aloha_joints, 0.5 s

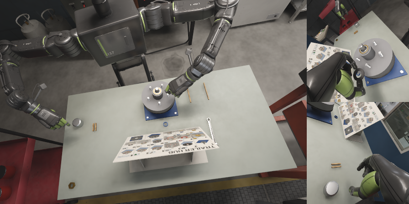R joints 89 108 -93 122 107 -54 -33, 324 -398 1015, 1 -1 -100, 76 65 0, 32, tips 15 14 124, 15 79 125, 6 44 74, -10 41 65, -21 39 60. L joints 113 68 -116 116 125 -57 -54, 374 210 1036, 0 1 -100, -1 100 1, 17, tips 17 -25 107, 18 -70 107, 7 -45 63, -10 -43 56, -22 -42 51. Torso joints 469. Base. Camera 714 67 1761, -41 2 -91, 29 95 -11
[1.969, 1.187, -2.029, 2.019, 2.176, -1.000, -0.950, 0.18, 0.017, -0.025, 0.107, 0.018, -0.070, 0.107, 0.007, -0.045, 0.063, -0.010, -0.043, 0.056, -0.022, -0.042, 0.051, 1.553, 1.880, -1.618, 2.128, 1.860, -0.936, -0.575, 0.33, 0.015, 0.014, 0.124, 0.015, 0.079, 0.125, 0.006, 0.044, 0.074, -0.010, 0.041, 0.065, -0.021, 0.039, 0.060, 0.469, 0.000, 0.000, 0.000]

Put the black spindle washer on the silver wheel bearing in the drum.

[1.987, 0.985, -1.950, 2.151, 2.206, -0.943, -0.803, 0.03, 0.017, -0.032, 0.105, 0.018, -0.064, 0.105, 0.007, -0.045, 0.063, -0.010, -0.043, 0.056, -0.022, -0.042, 0.051, 1.555, 1.880, -1.615, 2.129, 1.860, -0.939, -0.572, 0.33, 0.015, 0.014, 0.124, 0.015, 0.078, 0.125, 0.006, 0.044, 0.074, -0.010, 0.041, 0.065, -0.021, 0.039, 0.060, 0.469, 0.000, 0.000, 0.000]
